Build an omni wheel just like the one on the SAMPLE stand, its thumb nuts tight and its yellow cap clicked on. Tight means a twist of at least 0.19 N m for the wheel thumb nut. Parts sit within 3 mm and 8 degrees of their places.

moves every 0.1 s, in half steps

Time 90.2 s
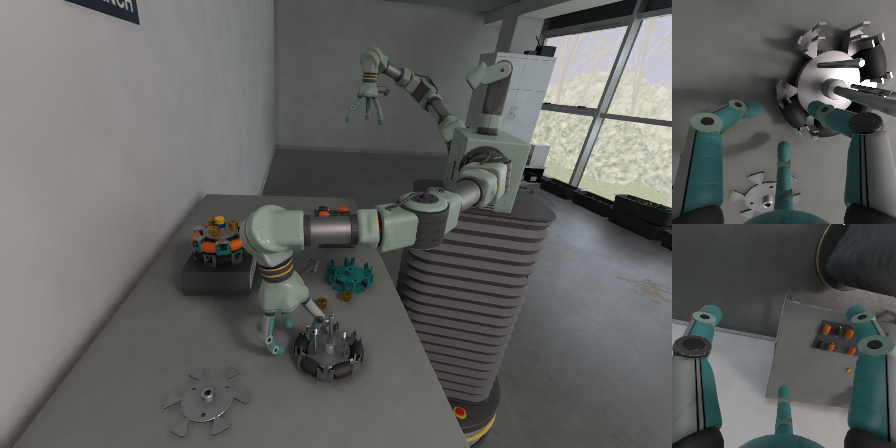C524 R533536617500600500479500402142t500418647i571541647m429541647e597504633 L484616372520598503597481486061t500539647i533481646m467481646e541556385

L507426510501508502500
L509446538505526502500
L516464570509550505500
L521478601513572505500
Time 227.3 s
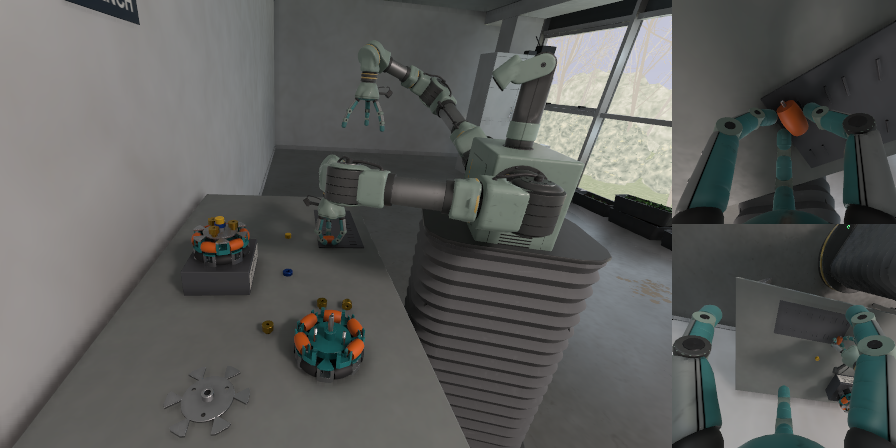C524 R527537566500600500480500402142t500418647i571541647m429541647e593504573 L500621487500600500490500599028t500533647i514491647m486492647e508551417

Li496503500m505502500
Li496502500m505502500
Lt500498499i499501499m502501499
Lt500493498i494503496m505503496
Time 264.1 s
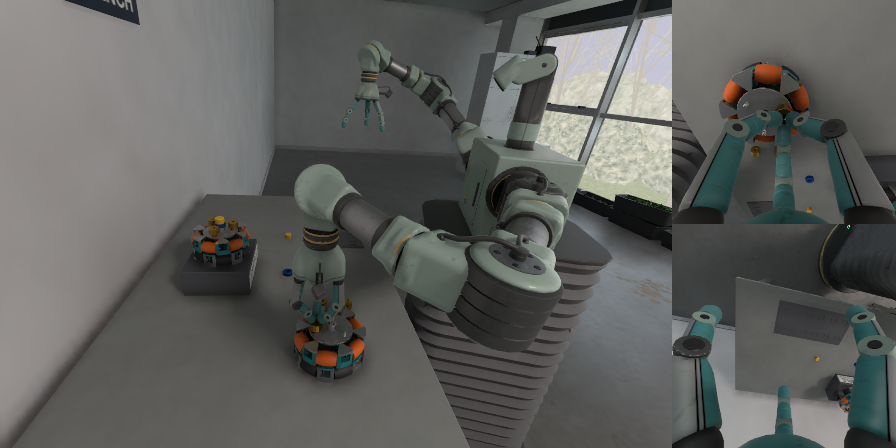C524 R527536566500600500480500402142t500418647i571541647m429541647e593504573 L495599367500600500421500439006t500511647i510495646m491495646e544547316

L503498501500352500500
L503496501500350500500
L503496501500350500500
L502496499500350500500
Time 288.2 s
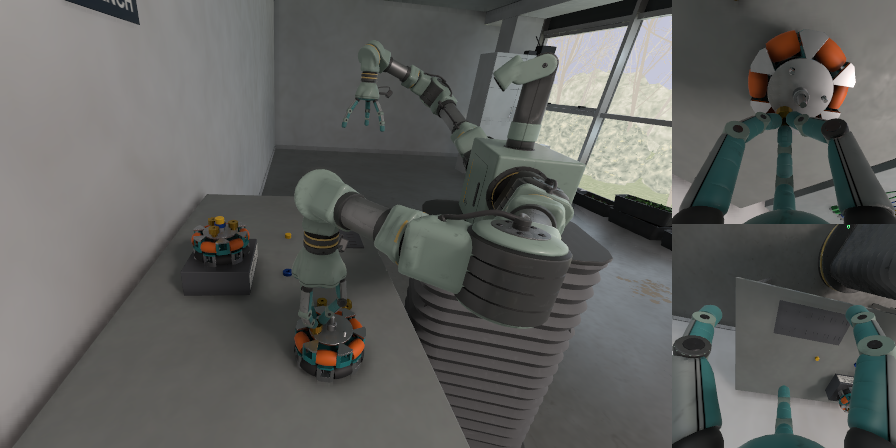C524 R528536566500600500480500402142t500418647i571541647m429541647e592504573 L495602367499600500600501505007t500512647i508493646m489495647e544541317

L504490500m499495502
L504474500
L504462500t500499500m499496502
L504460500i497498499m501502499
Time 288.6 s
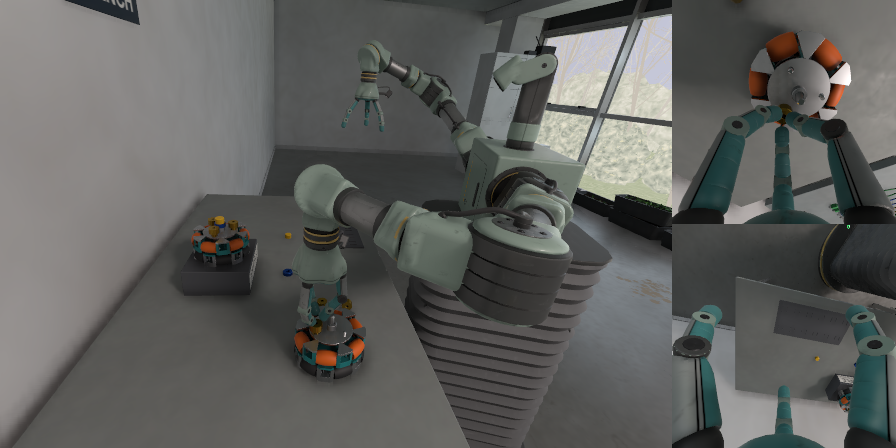C524 R527536566500600500480500402142t500418647i571541647m429541647e592504573 L495599367500600500600500504012t500511646i516498648m489490648e544539317

L504472500i494497498m501504498
hold
L502494499t500501500m501502499
hold
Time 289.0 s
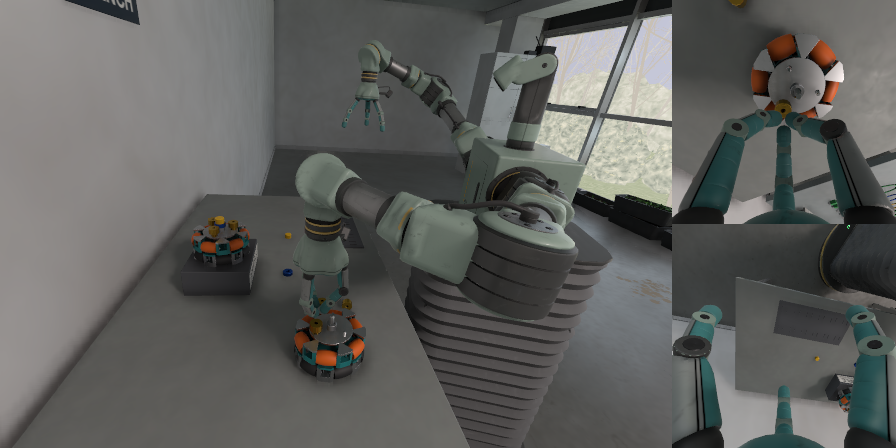C524 R528536566500600500480500402142t500418647i571541647m429541647e593504573 L495595367500600500600500504007t500511647i511495647m490494647e544538317

hold
hold
B500500501
B500500507
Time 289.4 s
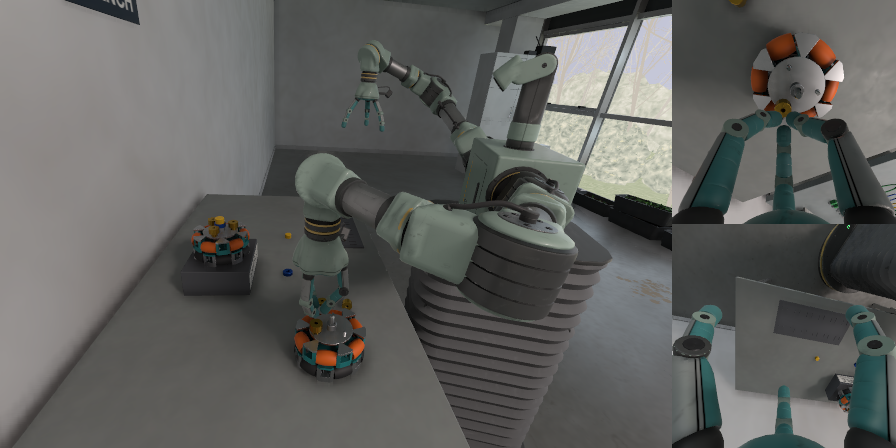C524 R527536566500600500480500402142t500418647i571541647m429541647e592504573 L495595367500600499600500504007t500512647i510495646m490494647e545538317

B500500518
B500500533
B500500546
B500500558
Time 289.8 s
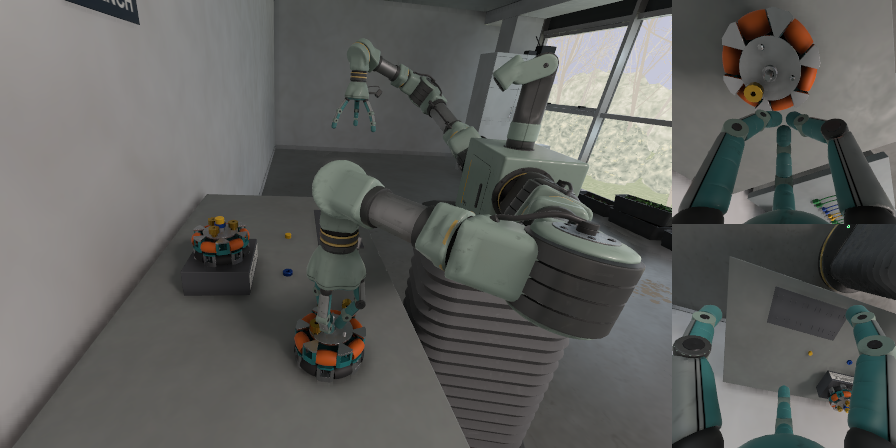C524 R515537556500600500490500400142t500418647i571541647m429541647e582504571 L504595355500600499599500514007t500512647i510495646m490494647e555538311

B500500567
B501500574
B501501578
B500501580
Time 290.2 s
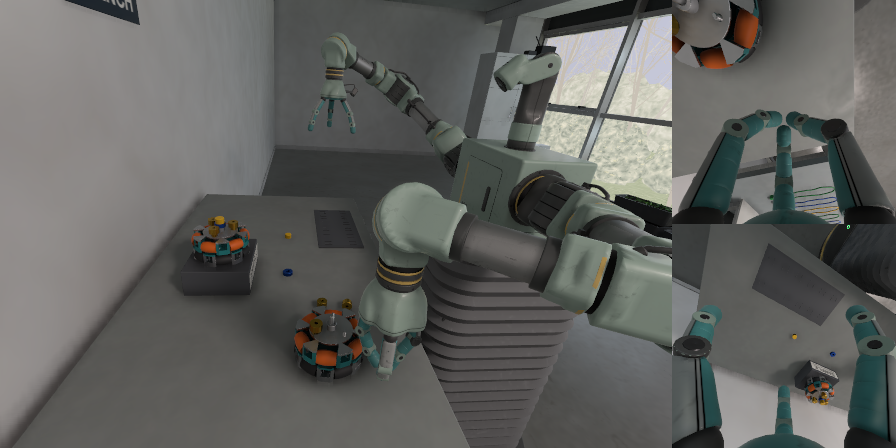C524 R493537532500600500511500401142t500418647i571541647m429541647e556504561 L524595333500600500594500535007t500512647i510495646m490494647e583538301

B500500579
B500500575
B500500569
B500500561
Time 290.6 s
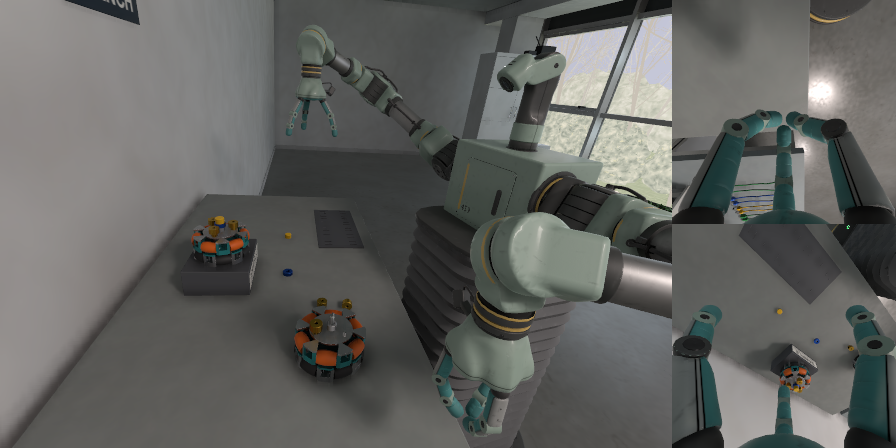C524 R478536504500600500532500405142t500418647i571541647m429541647e533504545 L549595316500600500585500553007t500512647i510495646m490494647e614538297

B500500550
B501500537
B500500523
hold
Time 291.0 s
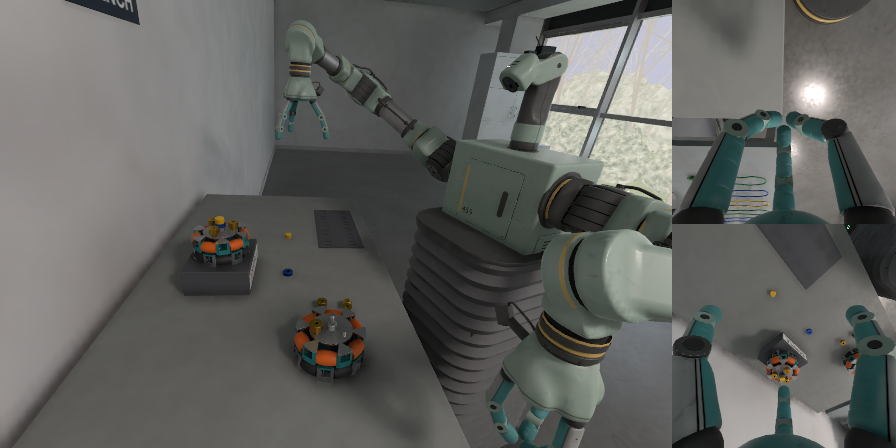C524 R472536491500600500540500409142t500418647i571541647m429541647e521504535 L561596310500600500579500561007t500512647i510495646m490494647e630538298

hold
hold
hold
hold
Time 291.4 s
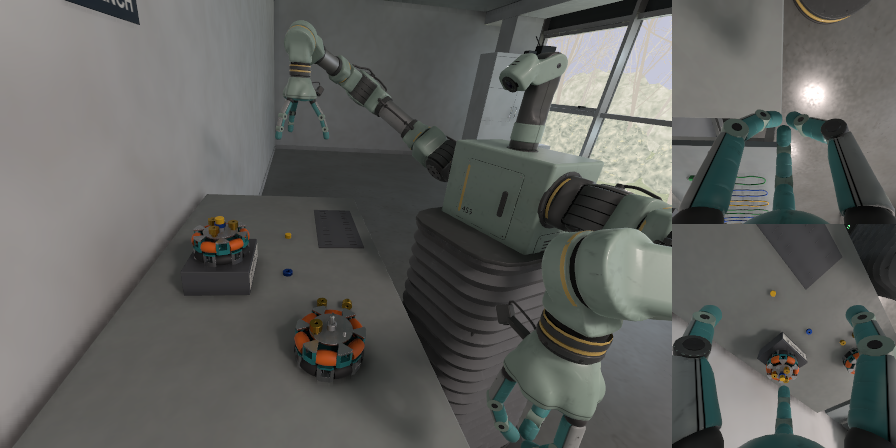C524 R472536491500600500540500408142t500418647i571541647m429541647e521504535 L561595311500600500579500561007t500512647i510495646m490494647e631538298

hold
hold
hold
L490488520500486500500t500505500i504497500m495497500
L473478546500470500500t500514500i511493500m488493500
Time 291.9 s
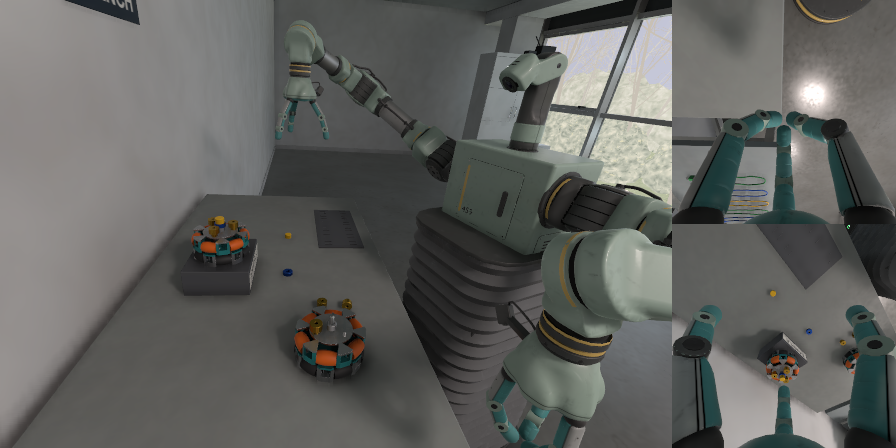C524 R472536491500600500540500408142t500418647i571541647m429541647e521504535 L561595311500600500578500562008t500512647i511495646m490494646e630538298

L446474583500444500500t500515500i513492500m487493500
L428480609500424500500
L415488629500410500500m495497500
L412494637501406502500
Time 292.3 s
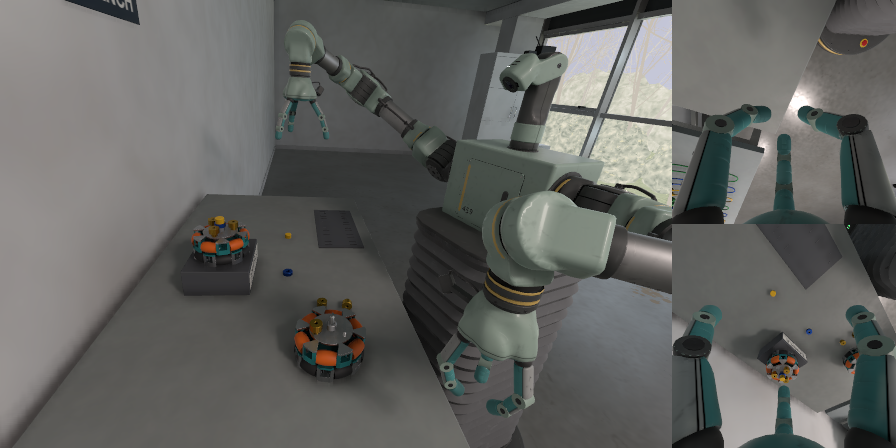C524 R472536491500600500540500408142t500418647i571541647m429541647e521504535 L550592327501600500549500587037t500527647i523487646m477487646e614536300

L411498639501404502500
L412502637499402503500
L412506637501402502500
L411510635501402502500
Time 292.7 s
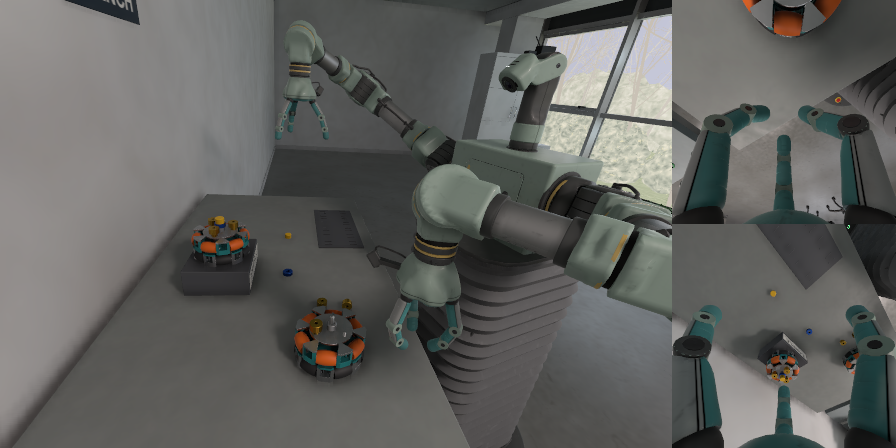C524 R472537491500600500540500408142t500418647i571541647m429541647e521504535 L534592351501600499493501600038t500527647i524487646m477486646e589537308

L411514635501404502500
L413518634501404502500
L415522633501404502500
L415528633501406502500
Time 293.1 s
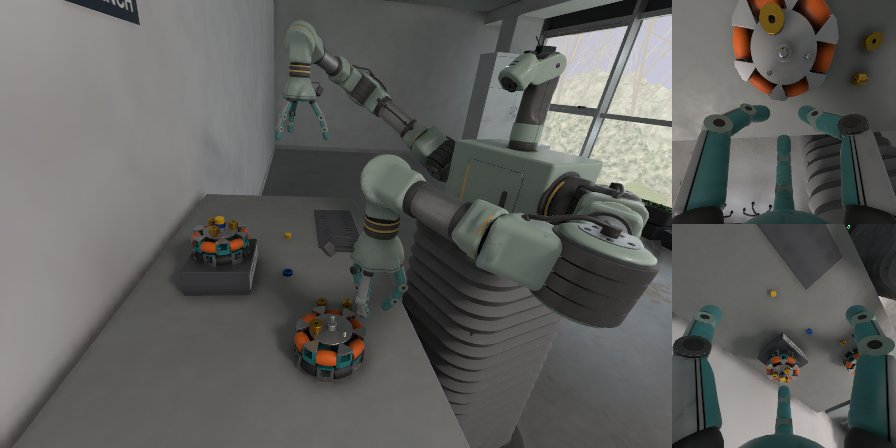C524 R472537491500600500540500408142t500418647i571541647m429541647e521504535 L518596374501600500440501580038t500527647i524487646m477486646e566542323

Re495500494 L416536631501406502500e395554620
L417544628499408503500e409562625
L424558620499414503500
L432568605499426503500
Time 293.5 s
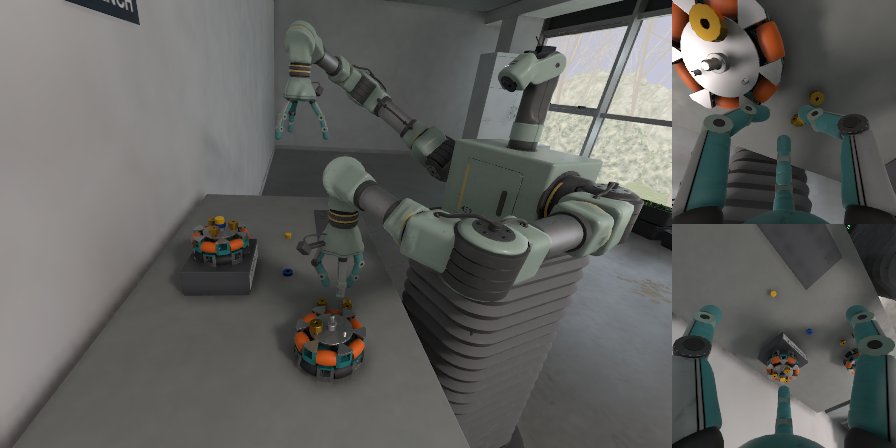C524 R472537492500600500540500408142t500418647i571541647m429541647e521504535 L504603397501600500407501538038t500527647i524487646m477486646e549552344

L454572575501446502500
L473562541501468502500
L492540515501486502500
L499518503
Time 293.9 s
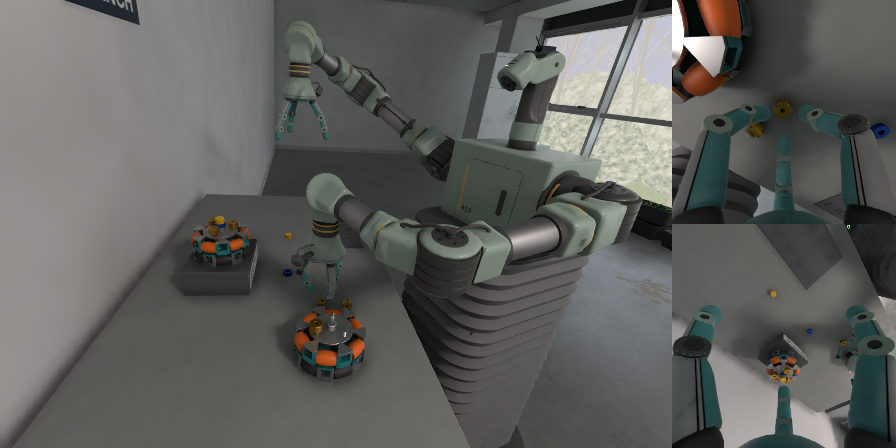C524 R472537492500600500540500408142t500418647i571541647m429541647e521504535 L497614407501600500401501513038t500527647i524487646m477486646e545560356

hold
hold
hold
hold
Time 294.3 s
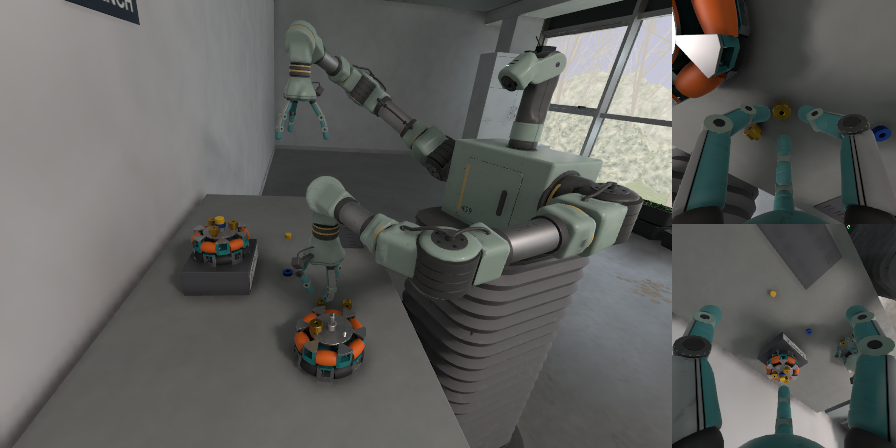C524 R472537491500600500540500408142t500418647i571541647m429541647e521504535 L497615407500600500401500513038t500527647i524487646m477486646e545561356

hold
L505498496
hold
hold
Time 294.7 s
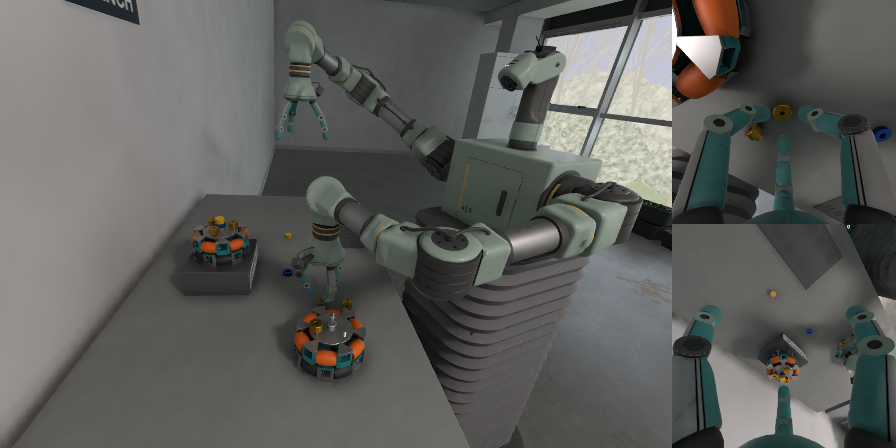C524 R472537491500600500540500408142t500418647i571541647m429541647e521504535 L497615407500600500401500513038t500527647i524487646m477486646e545561355

hold
hold
L505512497
L506526495
L506538495
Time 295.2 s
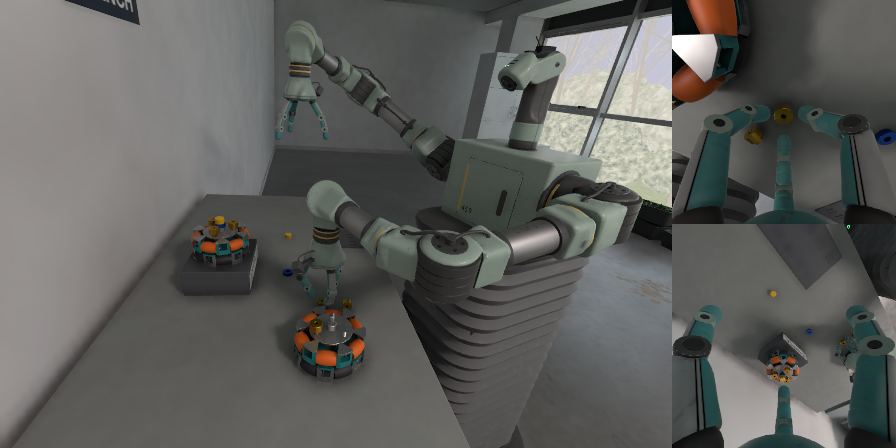C524 R472537492500600500540500408142t500418647i571541647m429541647e521504535 L497618406500600500401500513038t500527647i524487646m477486646e545562355

L505538496
L502526499
hold
L503500501
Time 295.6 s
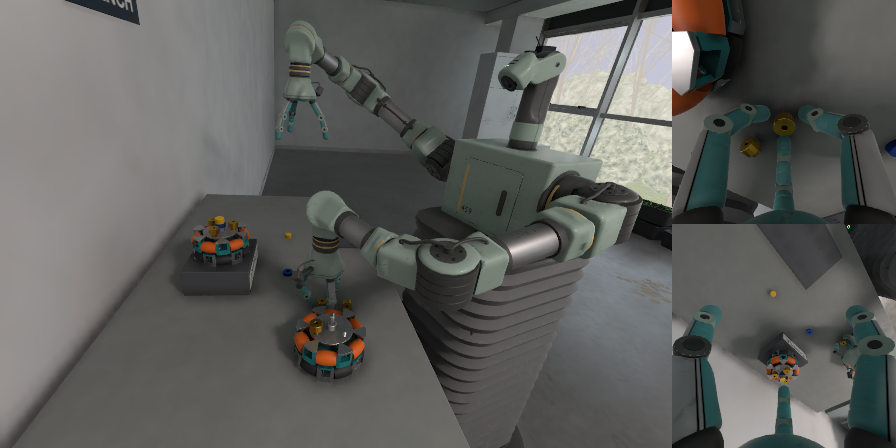C524 R472537491500600500540500408142t500418647i571541647m429541647e521504535 L497623406500600500401500513038t500527647i524487646m477486646e546566355

hold
hold
Lt500495500i496502500m504502500
hold
Lt500495500m504502500
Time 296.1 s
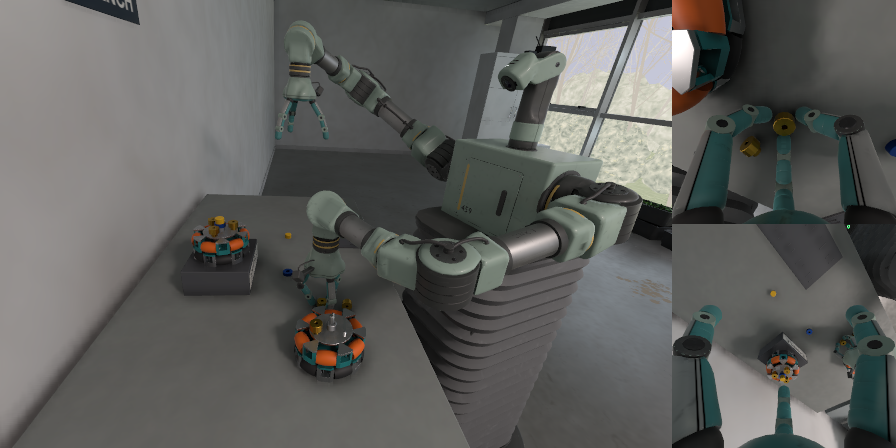C524 R472537491500600500540500408142t500418647i571541647m429541647e521504535 L497623406500600500401500513031t500523647i521488646m480488646e546566355

Lt500495500i496502500m504503500
Lt500495500i496502500m504503500
Lt500495500i496502500m504503500
Lt500495500i496502500m504502500
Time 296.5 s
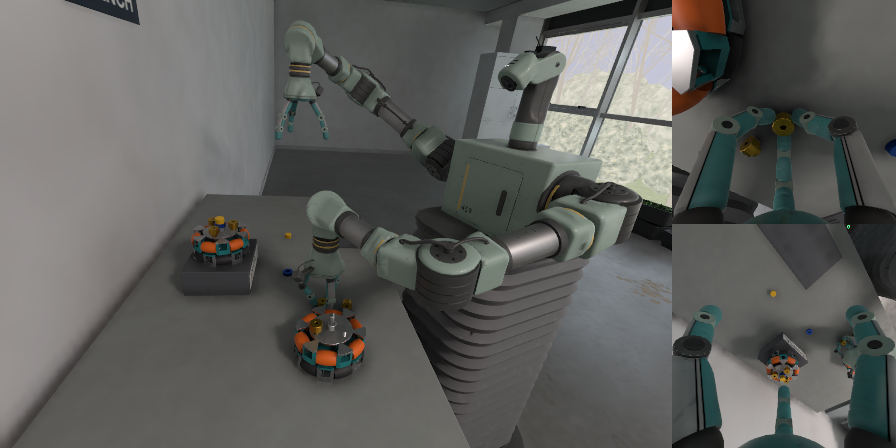C524 R472537491500600500540500408142t500418647i571541647m429541647e521504535 L497623406500600500401500513022t500518647i517490647m483491647e546566355

Lt500500499i499501500m501500500
Lt500495497i494504497m506503497
Lt500490495i488507493m512507493
Lt500486494i484509491m517510491
Lm516509491
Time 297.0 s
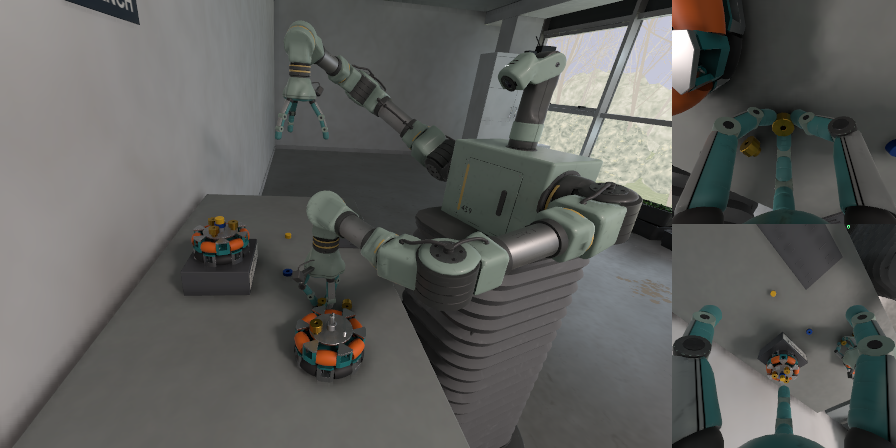C524 R472537491500600500540500408142t500418647i571541647m429541647e521504535 L497623406500600500401500513019t500517646i516490646m485491646e546566355

hold
Li485510492m515509492
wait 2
L503470496501494502500
L506444493501488502500
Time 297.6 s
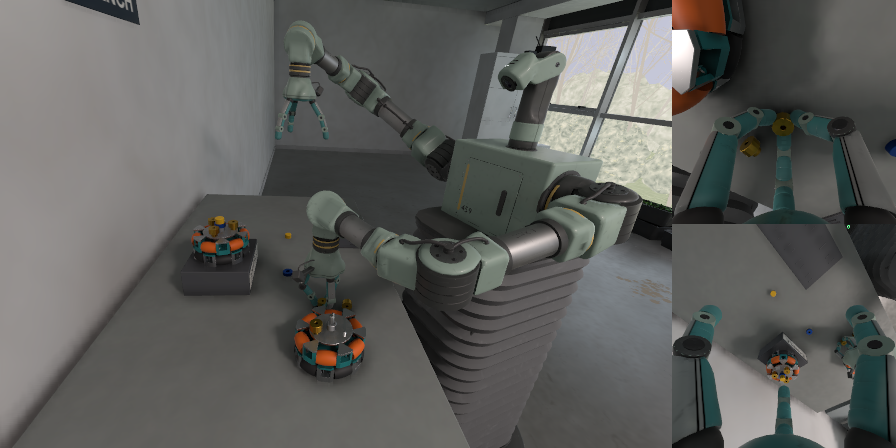C524 R472537491500600500540500408142t500418647i571541647m429541647e521504535 L497622406500600500401500513019t500517646i516490646m485492646e546566355

L508424480501466502500
L514424469500444500500
L515432457500420500500e510482471
L516440450500410500500e513484467
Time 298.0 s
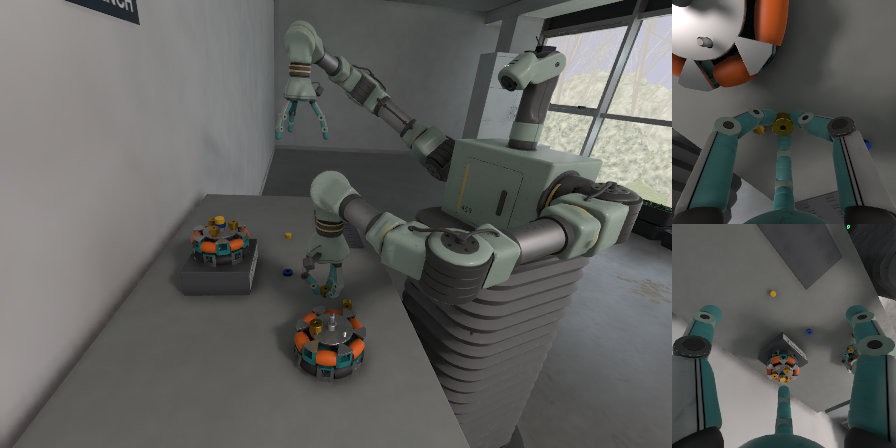C524 R472537492500600500540500408142t500418647i571541647m429541647e521504535 L499610402499600500401499484019t500517646i516490646m485492646e547559350

L517450448500404500500e516482464
L518456445500402500500e519474460
L519462447500402500500e518474463
L518464449502402499500e520484464
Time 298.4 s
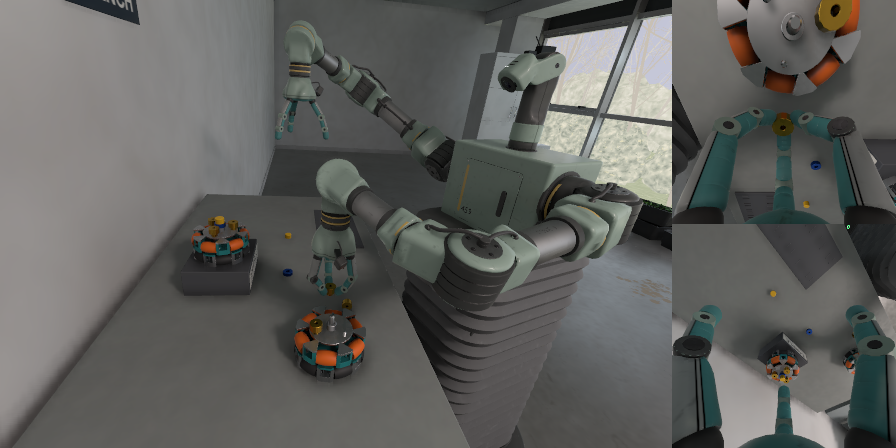C524 R472536491500600500540500408142t500418647i571541647m429541647e521504535 L501602393499600500426499433019t500517646i516490646m485492646e550556343

L518468449502402499500e522482463
L517472448502402499500e521486466
L517474448500402500500e523482465
L519478447500402500500
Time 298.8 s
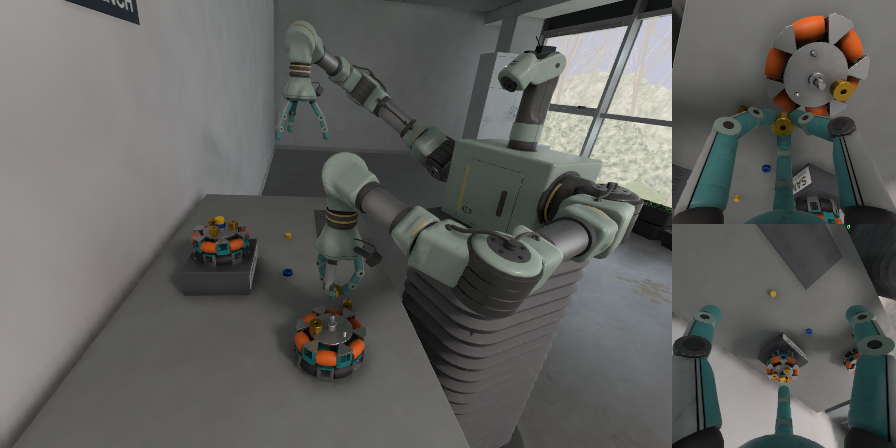C524 R472537491500600500540500408142t500418647i571541647m429541647e521504535 L504598384499600500475500403019t500517646i516490646m485492646e554553337

L519480447500402500500e524488467
L519484447500402500500e525496468
L517488448500402500500e527492467
L517494448500404500500e526500470
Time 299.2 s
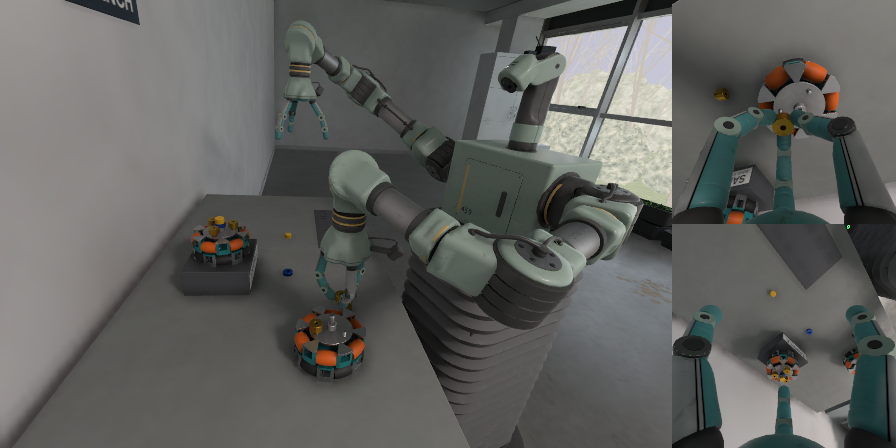C524 R472536491500600500540500408142t500418647i571541647m429541647e521504535 L506595375499600500533500406019t500517646i516490646m485492646e559552330

L516504450502408499500e525510473
L516514455502416499500t500488494i485511491m515508492e522516476
L512524465500436500500e518520482
L509528476500456500500e511524490
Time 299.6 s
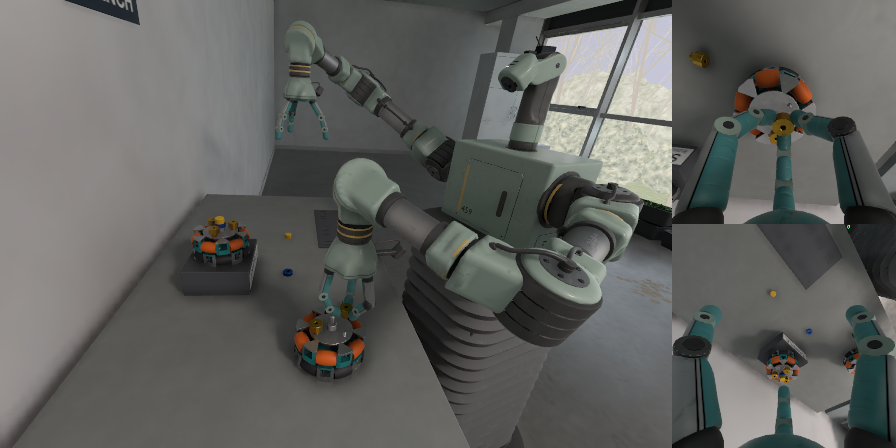C524 R472537491500600500540500408142t500418647i571541647m429541647e521504535 L508596368500600500572500430019t500517646i516491646m485491646e563554325

L506522488e508520494
L505512496500490500500e502510499
hold
hold
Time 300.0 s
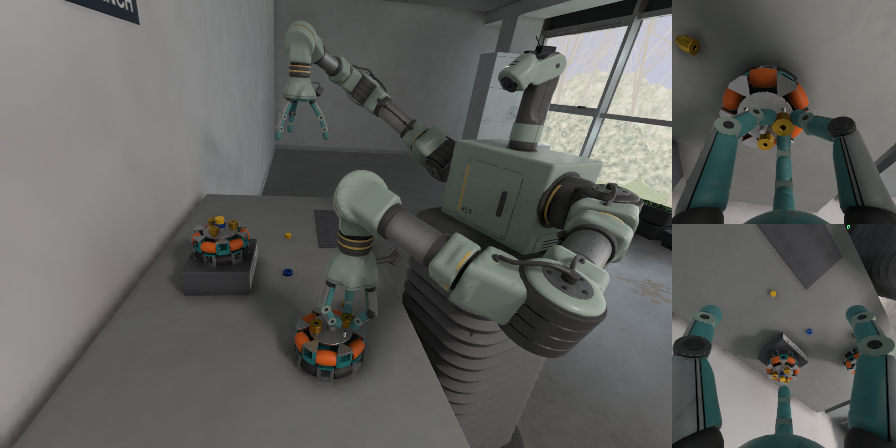C524 R472537491500600500540500408142t500418647i571541647m429541647e521504535 L509600366500600500581500442019t500517646i516491646m485491646e564556325

hold
hold
L502498499
L501502497500502500500
L501504497
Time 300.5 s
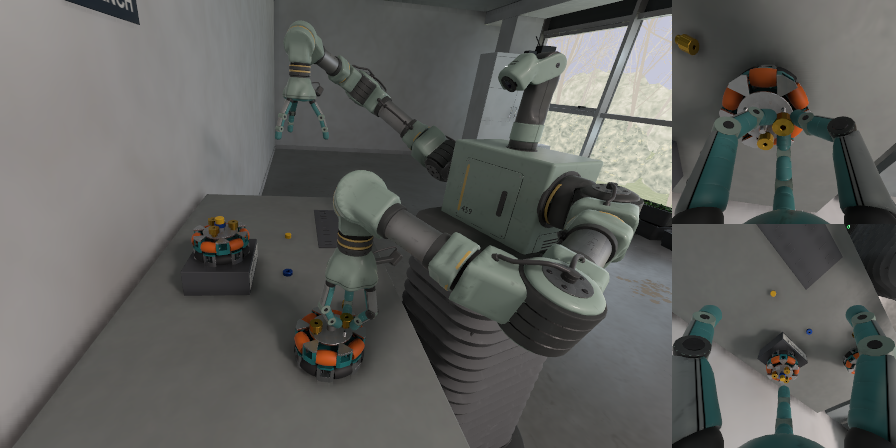C524 R472537491500600500540500408142t500418647i571541647m429541647e521504535 L509601366500600500581500441019t500517646i516491646m485491646e564556325

L502508499
L504508498
L504510498
L504510498
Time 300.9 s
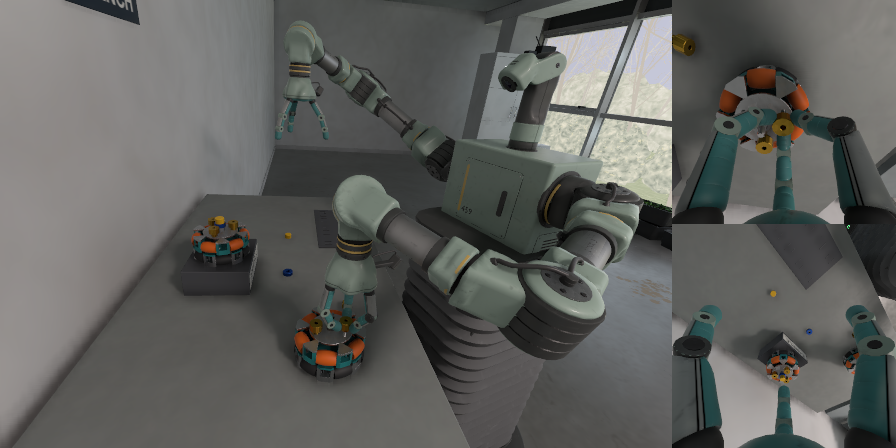C524 R472537491500600500540500408142t500418647i571541647m429541647e521504535 L509602365500600500581500441019t500517646i516491646m485491646e565557325

L502510499m514509492
L503510501
L503508501
L504506500
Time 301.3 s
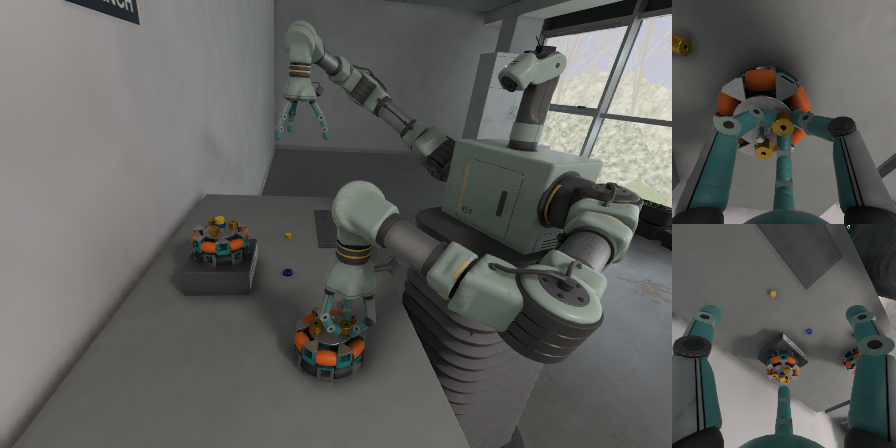C524 R472537491500600500540500408142t500418647i571541647m429541647e521504535 L509605366500600500581500441019t500517646i516491646m485492646e565559325

hold
L504498498
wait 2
Lt500494497i492505496m507505496
Lt500501500i499500500m501500500
Lt500502500i501499500m499499500
Lt500503500i502499500m498499500
Lt500503500i503499500m497499500
hold
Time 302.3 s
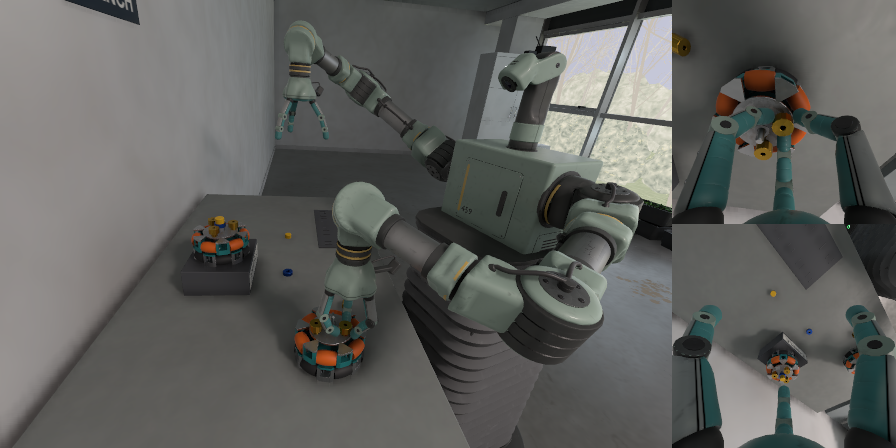C524 R472537491500600500540500408142t500418647i571541647m429541647e521504535 L509605365500600500581500441027t500521646i519489646m482490646e565559325

hold
Lt500501500m499499500
L503488501t500501500m499499500
L503474501t500501500
L502462499
L502460499t500501500
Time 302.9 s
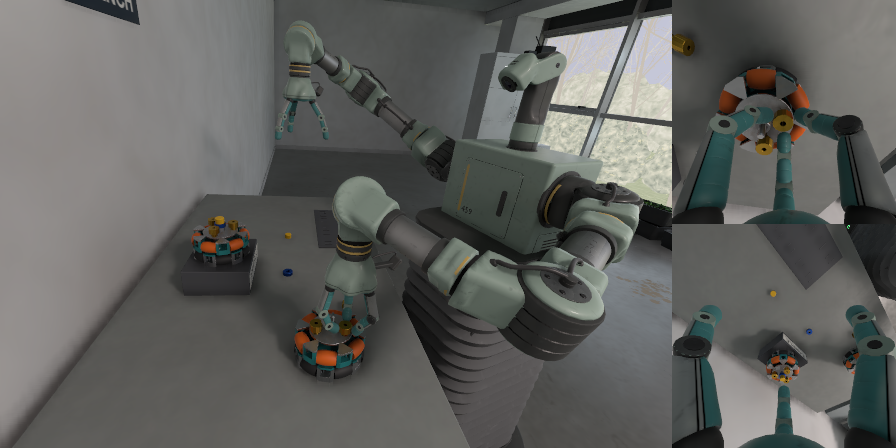C524 R472537491500600500540500408142t500418647i571541647m429541647e521504535 L509602366500600500581500441029t500522646i520489646m481489646e565557325

L504470498
L504482498
L504492498
hold
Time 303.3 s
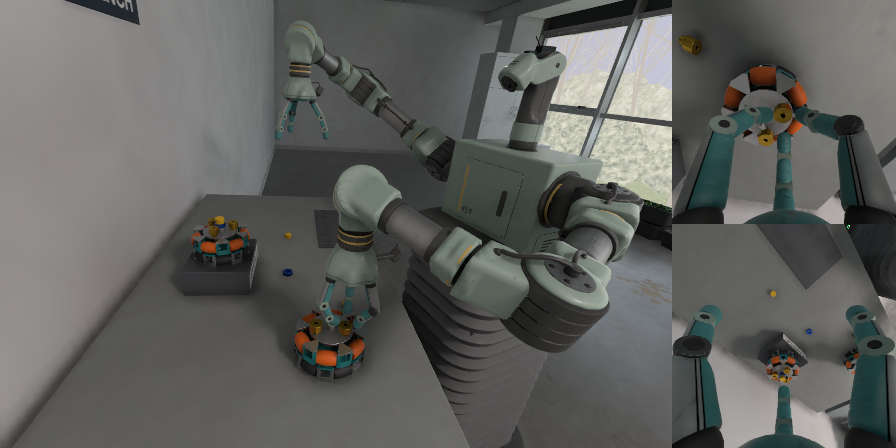C524 R472537491500600500540500408142t500418647i571541647m429541647e521504535 L509598365500600500581500441029t500523646i520489646m480489646e564554325

hold
L503496501502490499500t500492500i493504500m507504500
L502494504502480499500t500489500i490506500m510505500
L502494504502472499500t500493500i495503500m505503500
L503496501500472500500t500492497i489506495m511506495
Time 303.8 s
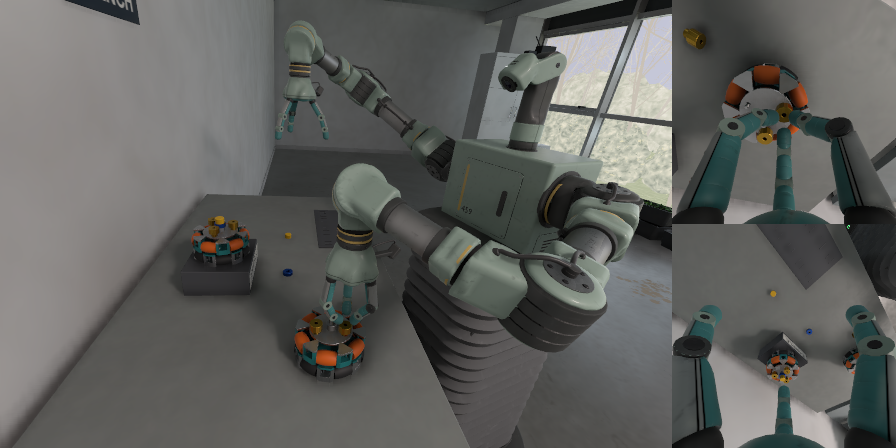C524 R472537491500600500540500408142t500418647i571541647m429541647e521504535 L509598366500600501586500448013t500514646i513493647m487493647e564555325

L504498498500472500500t500497500i497501500m503502500
L504498498500472500500t500493497i491505495m509505495
L504498498501472502500t500486492i483510488m517510488
L502498499501470502500t500499500i499501500m502501500
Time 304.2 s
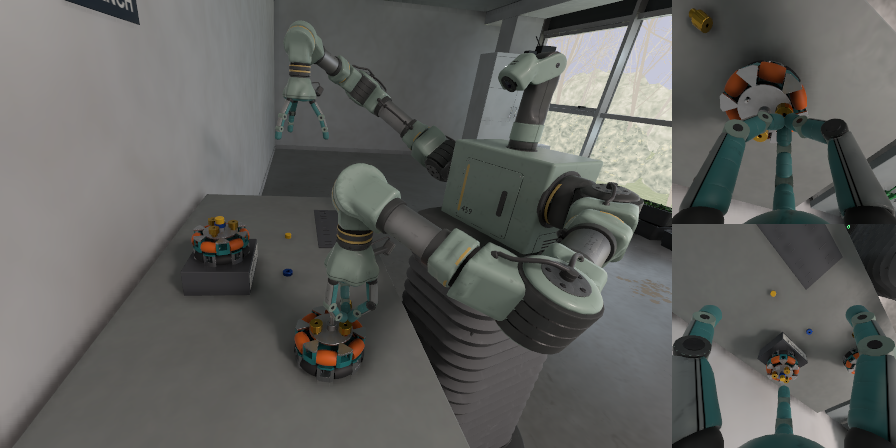C524 R472537491500600500540500408142t500418647i571541647m429541647e521504535 L509598366500600501593500464000t500508644i506497643m494497643e564556325

L504506498500470500500t500499500i498501500m502501500
L504512500500472500500t500502501i501499501m500499501
L503518501500482500500t500502501i501499501m499499501
L503518501500500500500t500502502i503498502m497498502
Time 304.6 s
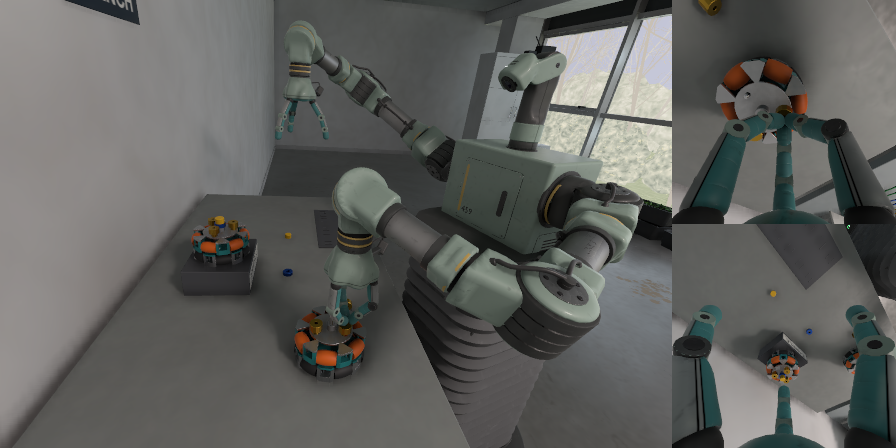C524 R472537491500600500540500408142t500418647i571541647m429541647e521504535 L509600366500600501598500479002t500510645i508496645m493496645e564558325

L502512499500546500500
L504506498498596501500
L503504496498632501500
L501504497500648500500
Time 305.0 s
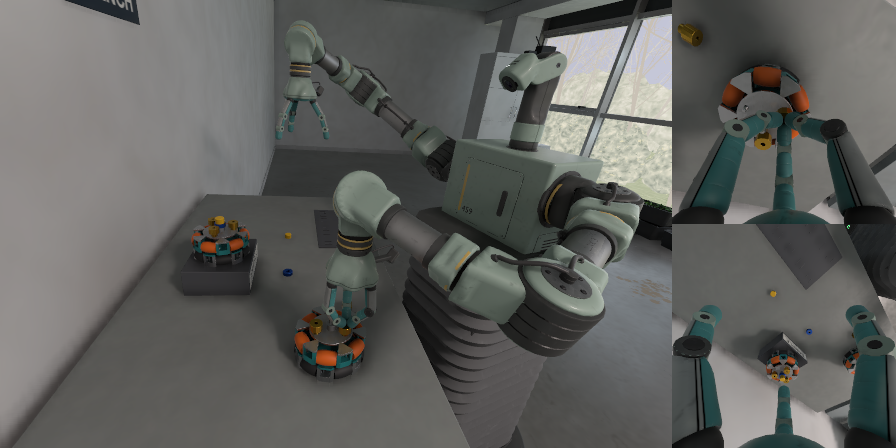C524 R472536492500600500540500408142t500418647i571541647m429541647e521504535 L509601366500600500586500450004t500510646i509495646m491495646e564556325

L501504497500650500500m499498501
L501504497501652502500t500502501i501499501m498498501
L501506497501650502500e502478495
L502506499501652502500
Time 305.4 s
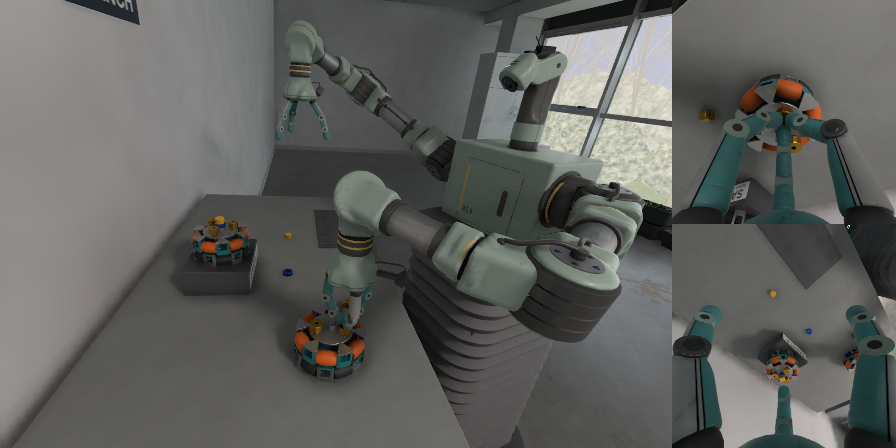C524 R472537491500600500540500409142t500418647i571541647m429541647e521504535 L509601366500600500505500400005t500511646i510495646m491495646e565549324

L502506499500652500500
L500506500500652500500
L500506500500650500500t500502501
L500506500500650500500m498499501
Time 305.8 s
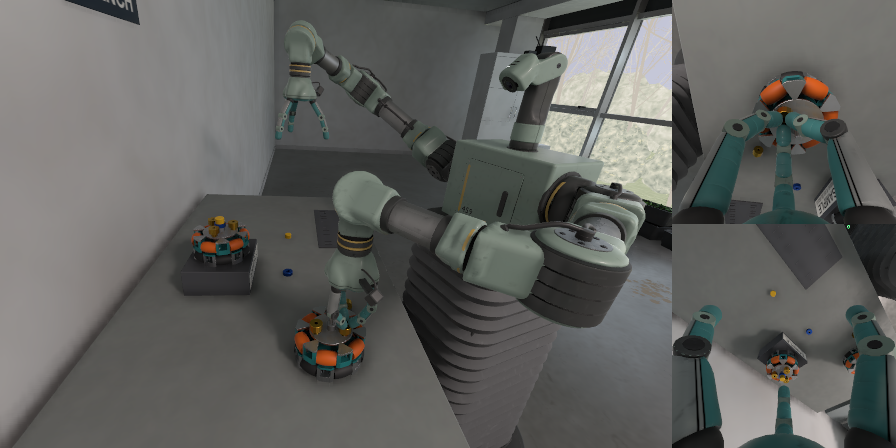C524 R472536491500600500540500408142t500418647i571541647m429541647e521504535 L509601366500600500426500433005t500511646i510495646m491494646e565544324

L503506501500652500500
L503506501500652500500
L503506501501652502500
L503506501501652502500
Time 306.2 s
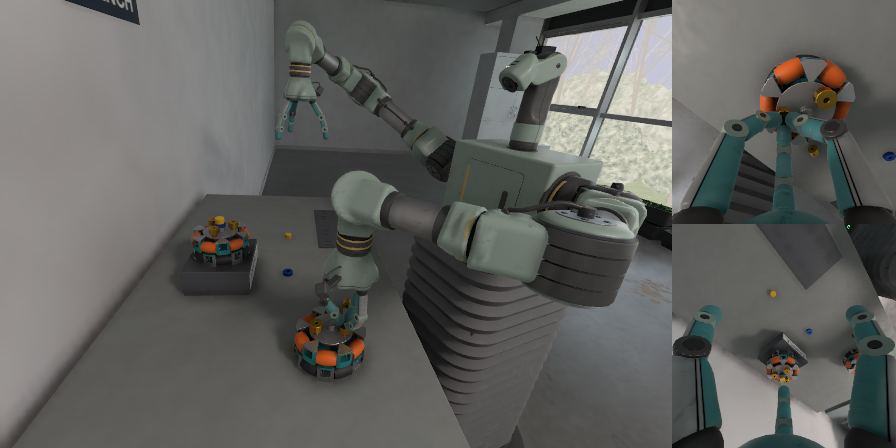C524 R472537491500600500540500408142t500418647i571541647m429541647e521504535 L509601366500600500401500515006t500511646i510494646m491494646e566538324

L503506501500652500500t500503501
L503506501500652500500
L504506498500650500500t500501500i501501501
L504506498502650499500t500498500m498498502e499492503
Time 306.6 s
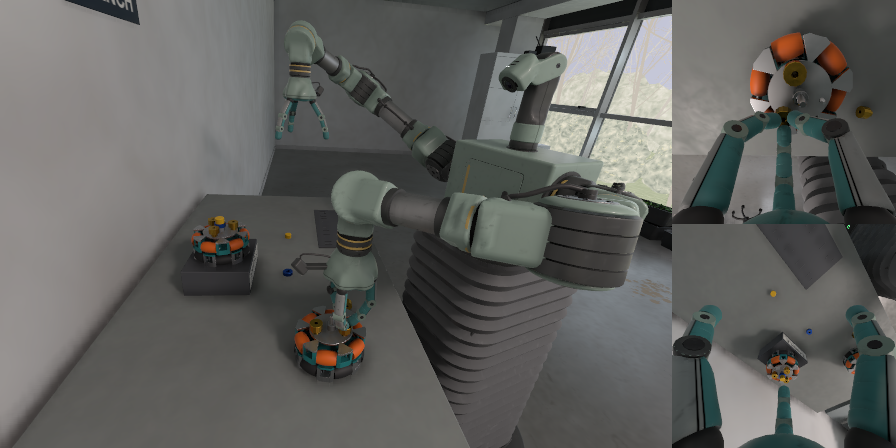C524 R472537492500600500540500408142t500418647i571541647m429541647e521504535 L509601366500600500449500586008t500513647i509493646m490495646e566534325

L504506498500650500500i502502501
L504506500500652500500i502502501
L504506500500652500500i502503501
L503506501500652500500i503503501
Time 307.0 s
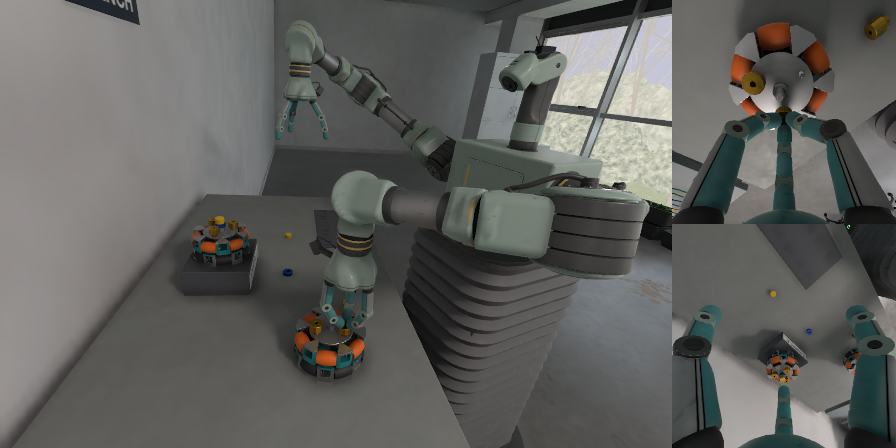C524 R472536491500600500540500408142t500418647i571541647m429541647e521504535 L509601366499600500534500594006t500511647i509493647m490495647e566531325

L503506501500652500500
L503506501500644500500t500500499
L504506498500602500500
L504506498500554500500m499497501
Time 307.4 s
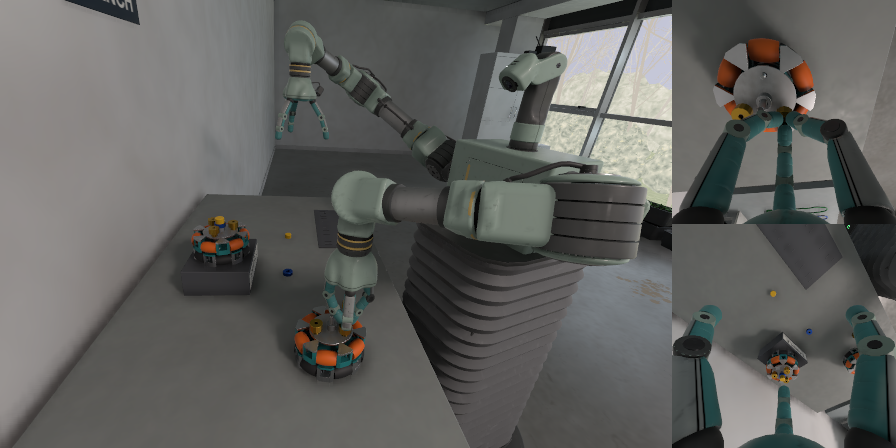C524 R472537491500600500540500408142t500418647i571541647m429541647e521504535 L509601366499600500592501539006t500512647i509495647m490495647e566528326

hold
Li503500501m499496501
hold
L504504500t500499500
L504496500m499496502
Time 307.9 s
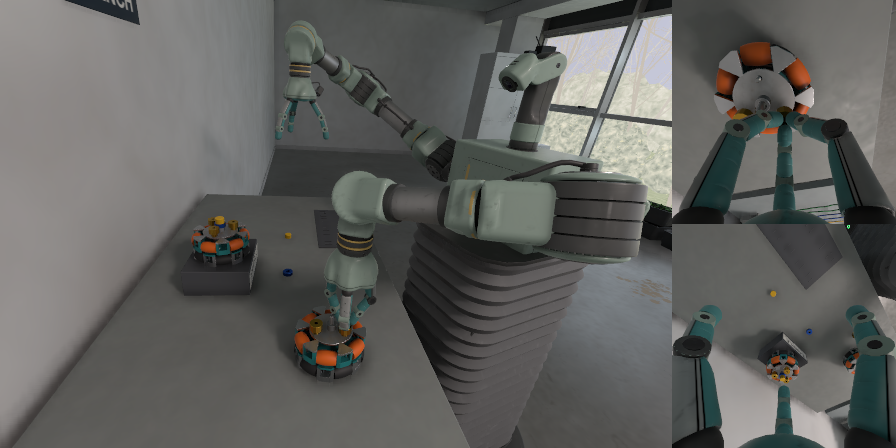C524 R472537492500600500540500408142t500418647i571541647m429541647e521504535 L509601366499600500595501532006t500511646i509495647m490495646e566528326

L504488498501494497500m499495502
L504486498502452499500i503499501
L502488499500404500500i500499500m500499500
L504494500500368500500i498499499m501502499
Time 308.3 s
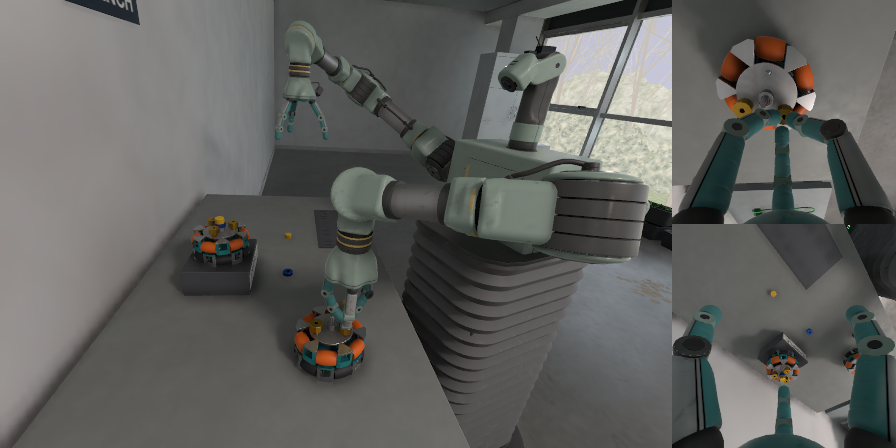C524 R472537491500600500540500408142t500418647i571541647m429541647e521504535 L508599366500600500579500562009t500511646i512495647m490491648e566527326

L504498500500354500500m501503498
L504498498500352500500
L504498498500350500500e497528495
L504498498502350499500m500501500
